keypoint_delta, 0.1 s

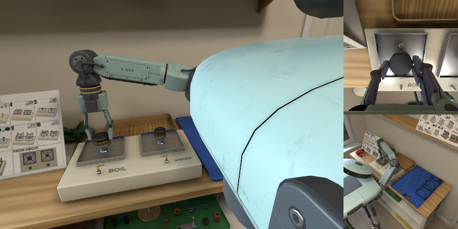R -263 307 578, 0 100 0, 98 0 20, 57. Base. Camera 443, -1 39 92, 100 4 0

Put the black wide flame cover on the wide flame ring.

R501502500505500500495500498
